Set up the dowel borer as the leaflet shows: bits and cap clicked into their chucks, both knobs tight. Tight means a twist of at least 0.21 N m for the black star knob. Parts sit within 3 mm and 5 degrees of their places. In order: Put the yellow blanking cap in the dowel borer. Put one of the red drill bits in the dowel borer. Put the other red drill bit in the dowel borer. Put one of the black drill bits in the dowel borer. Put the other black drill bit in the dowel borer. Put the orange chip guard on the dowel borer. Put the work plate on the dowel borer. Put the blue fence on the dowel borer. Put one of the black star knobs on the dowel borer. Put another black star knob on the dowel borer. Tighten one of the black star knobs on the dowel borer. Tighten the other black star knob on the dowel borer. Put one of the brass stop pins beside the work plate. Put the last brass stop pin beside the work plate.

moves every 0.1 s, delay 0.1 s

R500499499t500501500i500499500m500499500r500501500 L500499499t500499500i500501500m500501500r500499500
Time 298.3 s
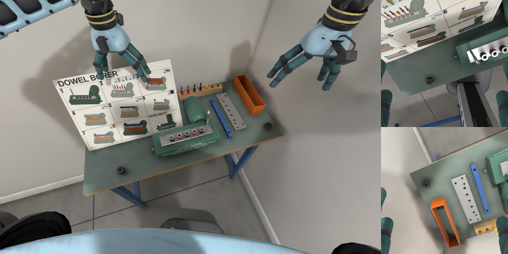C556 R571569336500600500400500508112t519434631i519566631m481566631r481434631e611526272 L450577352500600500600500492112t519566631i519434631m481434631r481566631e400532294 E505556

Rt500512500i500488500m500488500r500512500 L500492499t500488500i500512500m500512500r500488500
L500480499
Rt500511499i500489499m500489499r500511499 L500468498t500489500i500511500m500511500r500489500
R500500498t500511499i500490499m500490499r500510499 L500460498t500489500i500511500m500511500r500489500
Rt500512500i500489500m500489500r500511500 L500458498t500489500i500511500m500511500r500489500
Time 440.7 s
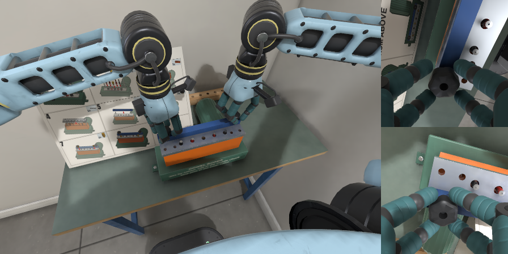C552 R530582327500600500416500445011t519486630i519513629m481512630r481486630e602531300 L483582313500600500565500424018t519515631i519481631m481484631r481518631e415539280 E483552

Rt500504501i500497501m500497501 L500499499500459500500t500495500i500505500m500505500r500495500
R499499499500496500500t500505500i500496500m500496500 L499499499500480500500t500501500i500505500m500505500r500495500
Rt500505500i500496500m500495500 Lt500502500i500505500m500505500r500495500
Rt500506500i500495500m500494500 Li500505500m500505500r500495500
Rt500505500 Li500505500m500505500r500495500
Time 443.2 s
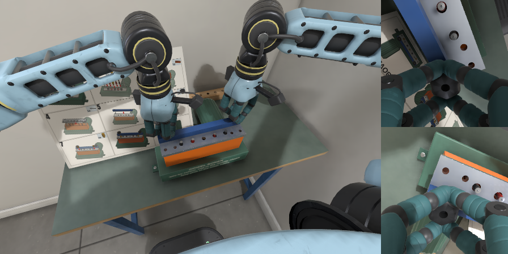C552 R530582326500600500423500436000t521501628i519506631m481501629r481493628e602531299 L484583313500600500479500402000t520504627i519495629m481500628r481505630e415542280 E483552

L500498497500538500500
L500498496500537500500
L500498496500531499500
L500498496500523499500t499484489i500535472m500530474r500463470
R500498497i500462469 L499498496500518500500
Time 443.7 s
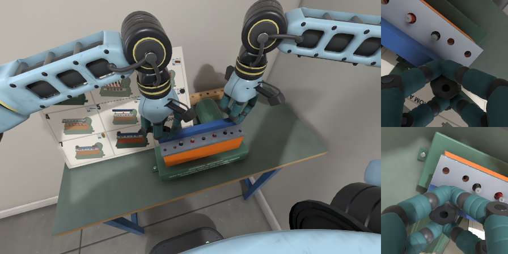C552 R530582326500600500423500436000t521500628i519508631m481501629r481493628e602531299 L484583313500600500437501423000t520502626i519494630m481501628r481508631e415543281 E483552

R499499498 L499499497500500500500
L499499497
hold
R500498498500500500500
hold
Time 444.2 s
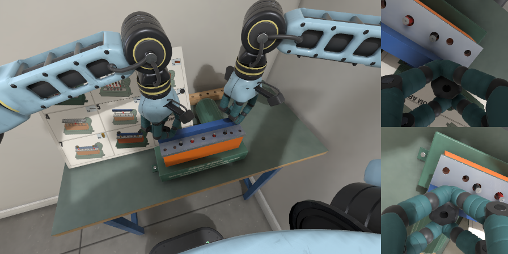C552 R530582327500600500423500436000t521501627i519507631m481500629r481494628e602531300 L484583313500600501435501424000t520501625i519494629m481503627r481509631e415543281 E483552

Rr500530477
R499498497500503500500 L499498497500503500500
R499498497500506500500i500461468 L499498497500506500500
R499498497500509500500 L499498497500510500500t498486491m500527476r500461469
R499498497501510499500 L499498497500512500500
R499498497501509499500 L498499497500510500500
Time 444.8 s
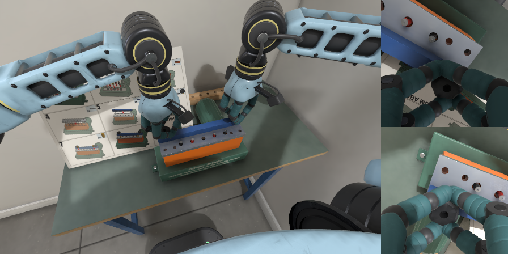C552 R530582326499600500420499440000t521501627i519508632m481500629r481494628e602531299 L484583313501600500431501428000t520501625i519494629m481503626r481510631e415543281 E483552

hold
R500498498500504500500 L498499497i500536472m500527477r500458468
L498499497500502500500
Lt499486491i500537471r500458467
hold
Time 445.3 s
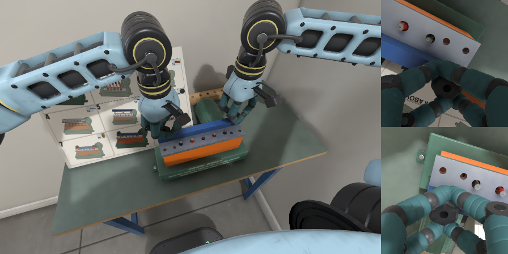C552 R530582327500600500416500445000t521500627i519508632m481501629r481495628e602531300 L484583313501600501425501433000t520500625i519493630m481504626r481511632e415543281 E483552

Rr500529478 L499499498500500500500
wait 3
L499499498500500500500
hold
Rt497520486r500528478
Rt497519486i500462468m500468472 Lt499488491i500536471m500526477
Rt499519486i500463468m500469472r500527478 Li500535471m500525477r500459468
R499498497500498500500t499513489i500469475m500475478r500521483 L499499498500497500500t499493493i500529477m500519482r500465474
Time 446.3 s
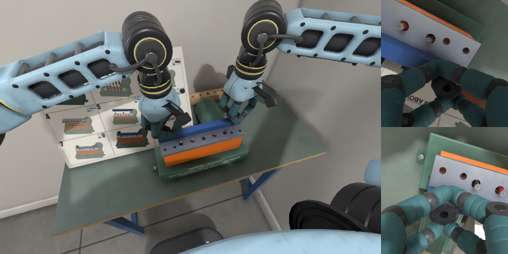C552 R530582327500600500416500446000t521500627i519508632m481501629r481495628e602531300 L484583313501600501426501433000t520500625i519493630m481504626r481511632e415543281 E483552

R500498497500495500500t499498498i500488490m500495493r500504495 L498499497500492500500t499506501i500510492m500499496r500485490
R500497497500492500500t499482503i500510499m500516502r500486502 L498498497500487500500t499519505i500489501m500478503r500507499
R500497497501491500500t499477505i500516502m500522504r500482504 L498497497500484500500t500522506i500482503m500473505r500513501
R500497498501492500500t499477505i500519504m500524505r500481505 L499497497500487500500t499522506i500482504m500475506
Rt498490502i500511502m500515503r500490503 L500499498500492500500t499511502i500489502r500508501
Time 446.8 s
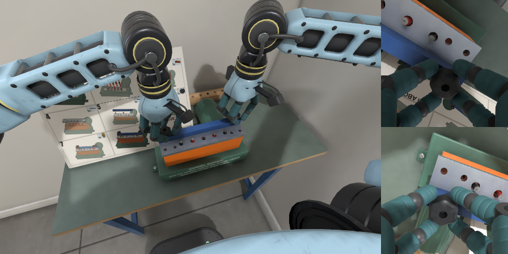C552 R530582327499600500421500439019t521482630i519517631m481516630r481482629e602531300 L484583313500600501436501423020t520519629i519483631m481485628r481518631e415543281 E483552

Rt498499500i500503500m500504500r500498501 Lt499501500i500497500m500496501r500502500
Rt499503500i500498500m500498500r500502500 Lt500497500i500502500m500501501r500499500
Rt500503500i500497500m500496500r500503500 Lt500496500
Rt500502500i500498499 Lt500497500m500503500
Rt500502500i500498499m500498500r500502500 Li500502499m500502500r500499499
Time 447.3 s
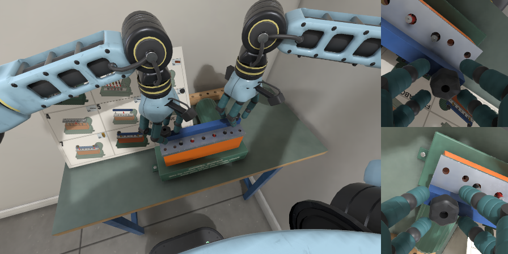C552 R530582327499600500423500436027t519478631i519522632m481522632r481478631e602531300 L484583313500600500440500420028t519522631i519478632m481478631r481522632e415543281 E483552

Rm500498499 Lr500499499
Rr500501500 L499500500t500499500m500501500
Rr500501500 Li500501500r500499500
Ri500499500 Lt500498501i500501500m500501501r500499500
Rt500501500m500499500r500501500
Ri500499500r500501500 Lt500499500r500499500
Lm500501500
hold
R499494499500499499500 L500495499
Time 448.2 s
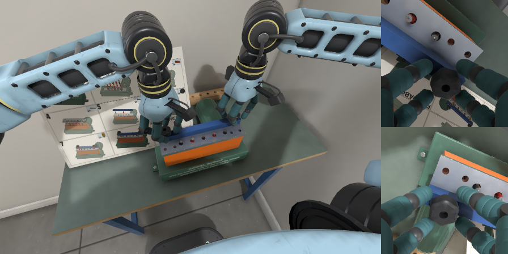C552 R530582327499600500423500436022t519481631i519519631m481519631r481480631e602531300 L484583313500600500440500420022t519519631i519481631m481480631r481519631e415543281 E483552

R500479499500495499500 L500481499e502487499
R501468504500487499500i500498500m500498500r500502500 L494467498500498500500e499473495
R505471514499471500500t500504499i500492498m500492498r500508498 L478458495500494500500e485469487
R509484526499457499500t500501500i500498500m500498500r500502500 L459458491500490500500e470468477
R512498534499447499500i500501500m500501500r500499500 L442466489500488500500e457477469
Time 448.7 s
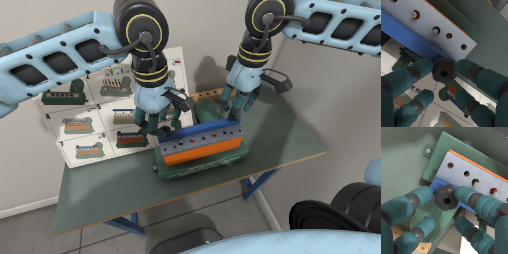C552 R531575329500600500432500427019t519482631i519517631m481517631r481483631e601529300 L482575313500600501441500419022t519519631i519481631m481481631r481519631e414537280 E483552

R513507537500443499500 L432475488500487500500e452487464
R514513537500441499500 L431482487499487500500e453496463
R514516537501441499500 L435487487499488500500e459495462
R514517537502441498500 L445490488499490501500e467494465
R514518537502441499500 L456493491499492501500e476495471
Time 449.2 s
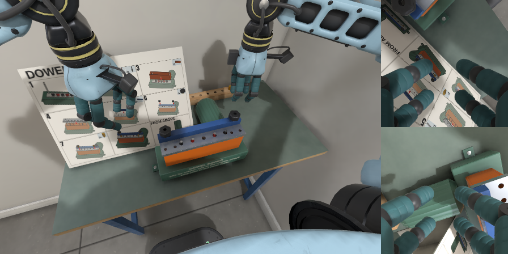C552 R536577343501600499503499400020t519482631i519518631m481518631r481482631e600532303 L457564309501600501456501410022t519519631i519481631m481481631r481519631e397531266 E483552

R514518536502441499500 L473495494
R515519537502441499500
R515518537502441499500 L495499498
R515518537503441499500e492506508
R514518537503441500500e492504507
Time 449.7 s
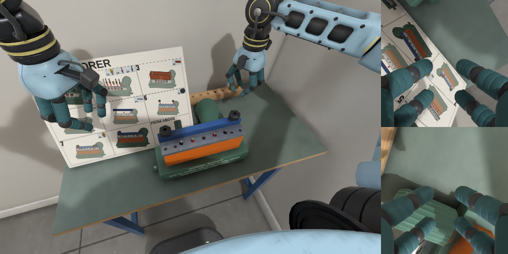C552 R542584359502600501575499434020t519482631i519518631m481518631r481482631e597535306 L446562307500600500463500407022t519519631i519481631m481481631r481519631e391529258 E483552

R514518536503441500500e491505508
R515518536503441500500
R515518537503441500500
R515518537503441500500
R514518537503441501500
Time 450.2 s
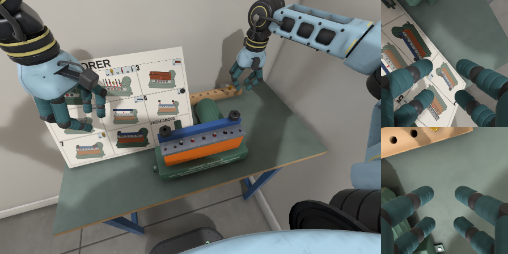C552 R548591374499600504599501511020t519482631i519518631m481518631r481482631e593538310 L446562307500600500463500407022t519519631i519481631m481481631r481519631e391529258 E483552

R514518537503441501500
R514518537502441501500
R514518536502442501500
R512516532502448501500
R508511521502465500500
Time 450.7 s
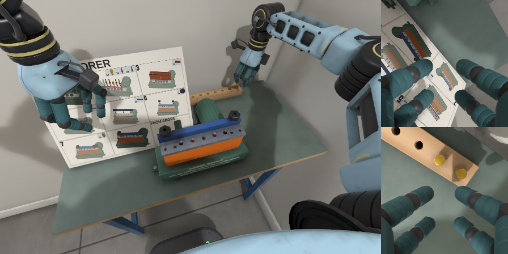C552 R553598388494600503565501576020t519482631i519518631m481518631r481482631e583543316 L446562307500600500463500407022t519519631i519481631m481481631r481519631e390529258 E483552

R504506510502481500500
hold
hold
hold
R500507499 L500500499
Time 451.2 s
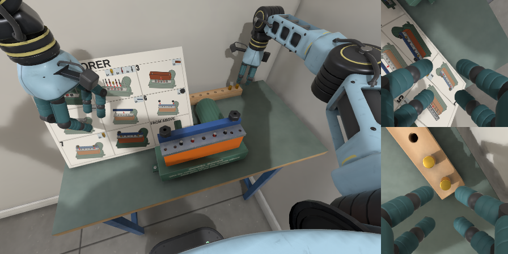C552 R555602395492600502531501595020t519482631i519518631m481518631r481482631e576545319 L446562307500600500463500407022t519519631i519481631m481481631r481519631e391529258 E483552

R500515499501501499500
R501521499
R501523499t500504500i500496500m500496500r500504500
R501517498
R500511498500500500500t500504500i500496500r500504500
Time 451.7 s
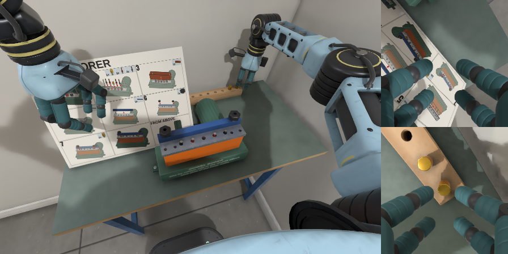C552 R555606395493600502532500595020t519482631i519518631m481518631r481482631e576548319 L446562307500600500463500407022t519519631i519481631m481481631r481519631e391529258 E483552

Rt500504500i500496500m500496500r500504500
Rt500502500i500498500m500498500r500502500
Rt500504498i500493497m500494497r500507497
Rt500509496i500485493m500487494r500513494
Rt500512494i500480490m500482491r500518491
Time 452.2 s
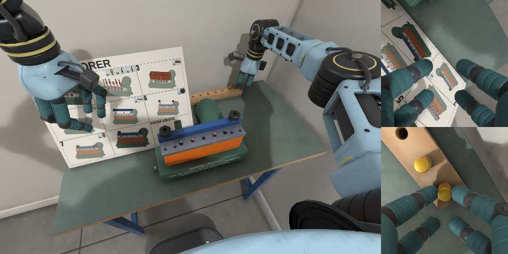C552 R556610395493600502532500595011t519487631i519514631m481512630r481488630e576549319 L446562307500600500463500407022t519519631i519481631m481481631r481519631e391529258 E483552

Rm500487493r500513493
R499489498t500512495i500480491m500488494r500512494
R500473496500501500500
R500461485500503500500
R502458464500507500500
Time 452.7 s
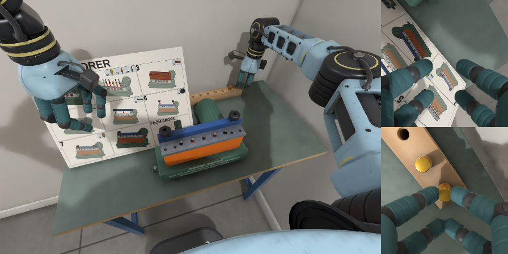C552 R556609395493600502532500595008t519488630i519512630m481506627r481494628e576548319 L446562307500600500463500407022t519519631i519481631m481481631r481519631e391529258 E483552

R503463443500510500500e560479468
R504471427500512500500
R505478418499513500500
R504483415499514500500
R504484414499514500500
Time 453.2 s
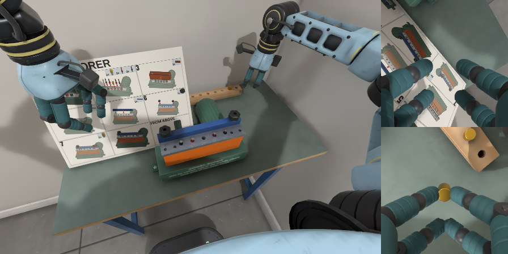C552 R557595378494600505542498591008t519488630i519512630m481506627r481494628e599541306 L446562307500600500463500407022t519519631i519481631m481481631r481519631e390529258 E483552

R504485414498514500500
R503484414498514500500
R500484415498514500500
R494481417498513500500
R484477421498513500500
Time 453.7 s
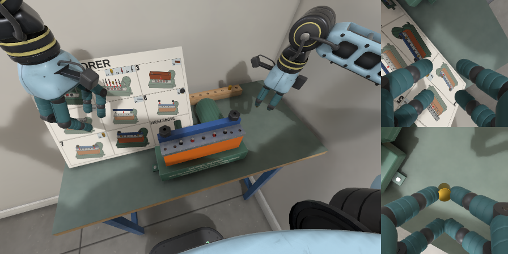C552 R558588341495600507560498580008t519488630i519512630m481506627r481494628e616546286 L446562307500600500463500407022t519519631i519481631m481481631r481519631e390529259 E483552

R470473432498513500500
R453469450498514500500
R441473469498514499500e474466545
R436484484498513500500e464460551
R445501492498511500500e466469543
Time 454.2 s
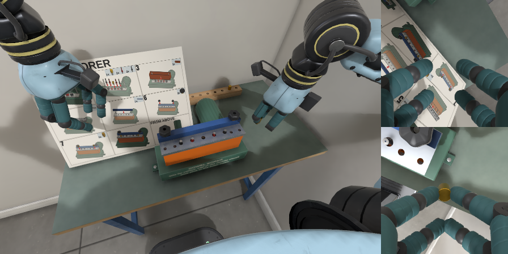C552 R546577317497600507574497567008t519488630i519512630m481506627r481494628e615544286 L446562307500600500463500407022t519519631i519481631m481481631r481519631e390529259 E483552

R465519496
R483526497
R495521497
hold
hold
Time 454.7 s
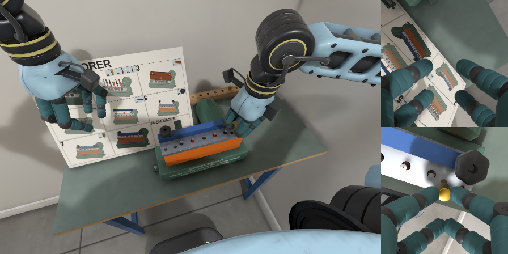C552 R532582315498600506580498560008t519488630i519512630m481506627r481494628e607537297 L446562307500600500463500407022t519519631i519481631m481481631r481519631e391529259 E483552

R499500499
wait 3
R500500499
R500500500
hold
hold
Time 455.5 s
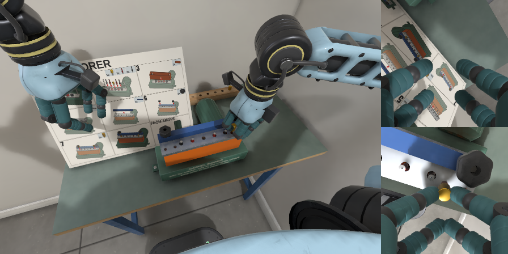C552 R532583315497600506580499560008t519488630i519512630m481506627r481494628e608538297 L446562307500600500463500407022t519519631i519481631m481481631r481519631e391529259 E483552

hold
R500502499
R500504499501500499500
R500504499
hold
hold
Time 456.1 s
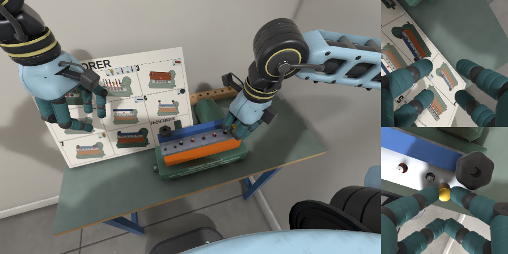C552 R532585315498600506580498560008t519488630i519512630m481506627r481494628e607538297 L446562307500600500463500407022t519519631i519481631m481481631r481519631e391529259 E483552

hold
R500500499
R500501498
R500502498
R500503498
R500504499
R500504499
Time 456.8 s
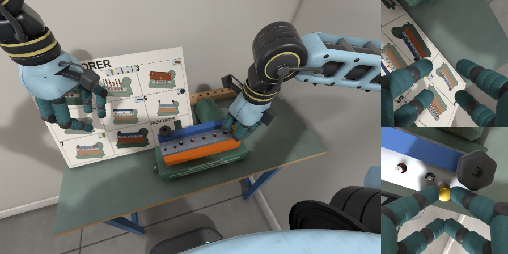C552 R532586315498600507580498560008t519488630i519512630m481506627r481494628e607538297 L446562307500600500463500407022t519519631i519481631m481481631r481519631e391529259 E483552

hold
hold
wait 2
R500502499
R500504499t500508497i500484493m500491496r500509496
Rt500503499i500495498m500497499r500503499
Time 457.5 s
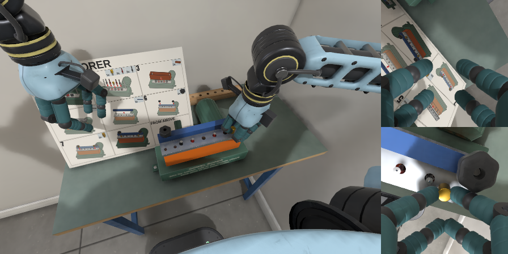C552 R532587315498600507580498560008t519488630i519512630m481506627r481494628e608539297 L446562307500600500463500407022t519519631i519481631m481481631r481519631e391529259 E483552

Rt500499500i500501500m500501500r500499500
Rt500498500i500503500m500502500r500498500
hold
hold
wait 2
R499482499 L487500495500496500500
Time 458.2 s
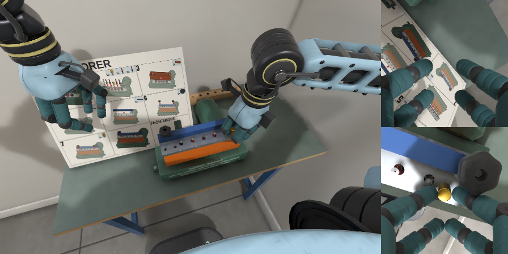C552 R532588315498600507580498560013t519485630i519515630m481508628r481492628e608539297 L446562307500600500463500407022t519519631i519481631m481481631r481519631e391529259 E483552

R500462501t500499500i500501500m500501500r500499500 L474500491500492500500
R503442507500503501500 L462499487500489500500
R508433516501506501500i500501500m500505501r500495501 L457499485500487500500
R518442534501508501500t500498500i500502500m500507502r500493502e498485497 L459500486500488500500
R528457553502510501500t500498501m500507503r500493503 L465500488500489500500
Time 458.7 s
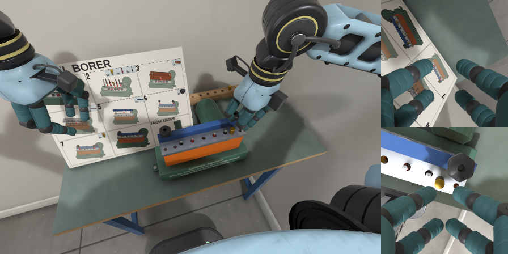C552 R533573317497600507582498557015t519485630i519516631m481509628r481491628e607536297 L436562304500600500472500404022t519519631i519481631m481481631r481519631e385531252 E483552

R534476568502511502500m500506502r500494502 L477500493
R535489576503511502500
R530497580504511501500
R522499583504512500500
R512500585505512500500t500499500
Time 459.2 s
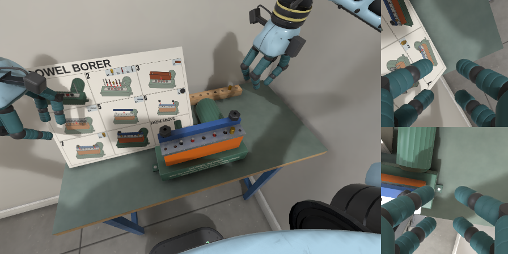C552 R544562343495599509589500545019t519483631i519518631m481517631r481483631e606534298 L427562301501600501482501402022t519519631i519481631m481481631r481519631e381533245 E483552

R503503585505512500500e461489531
R495516581505511501500e458494531
R492531573505511501500e459501529
R492552559506512500500e469512523
R494567543506512500500 L500499498
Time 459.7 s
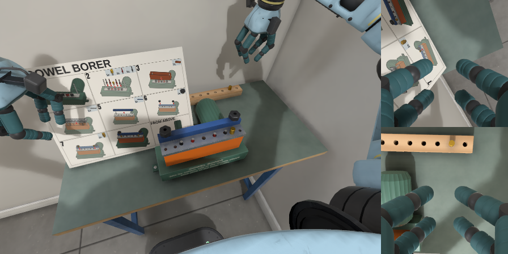C552 R545566376495599512595501530020t519482631i519518631m481517631r481482631e591531309 L427562301500600500482500402022t519519631i519481631m481481631r481519631e381533245 E483552

R497575528506511500500
R499576516505510501500
R500568508504509501500
R500555503504507501500
R500535500 L500500499
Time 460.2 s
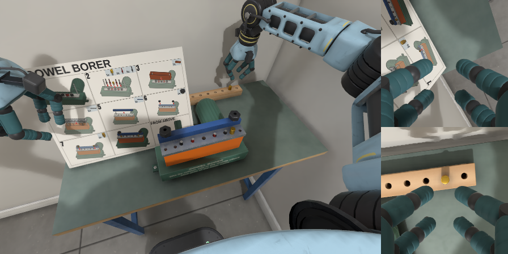C552 R544593389497598518599500516020t519482631i519518631m481517631r481482631e586540314 L427562301500600500482500402022t519519631i519481631m481481631r481519631e381533244 E483552

R500518499
R500507498501501500500
R500502499
hold
hold
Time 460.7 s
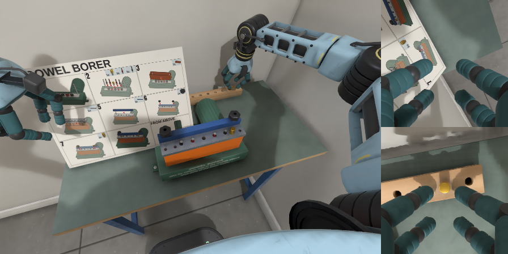C552 R543603390498598521599500512020t519482631i519518631m481517631r481482631e587544314 L427562301500600500482500402022t519519631i519481631m481481631r481519631e381533245 E483552

R500507499
R500514499
R501521499
R501523499t500505500i500496500m500496500r500504500
R500518499
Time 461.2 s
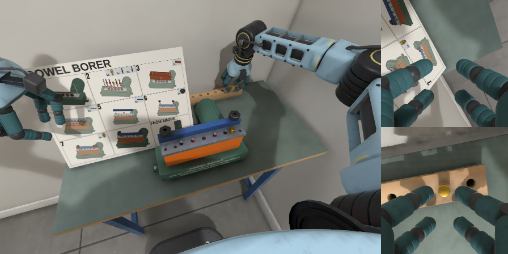C552 R544606390498598521599500511020t519482631i519518631m481517631r481482631e587545314 L427562301500600500482500402022t519519631i519481631m481481631r481519631e381533245 E483552

Rt500505500r500504500
Rt500504500i500496500m500496500r500504500
R500501498i500499500
Rt499505498i500493498m500494498r500506498
Rt499509496i500485494m500488495r500513494
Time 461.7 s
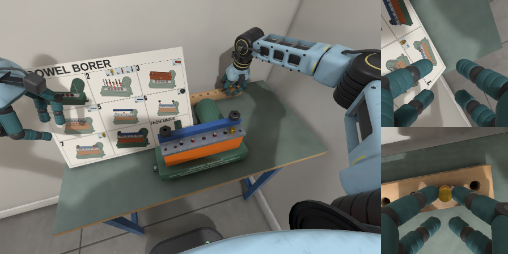C552 R544611390498598521599500511011t519487631i519515631m481512631r481488631e587547315 L427562301500600500482500402022t519519631i519481631m481481631r481519631e381533245 E483552

Rt500513494i500479490m500483491r500518491
Rt500512494r500514492
R500490499t500513494i500479490m500487493r500513493
R500472498
R495454491500501500500
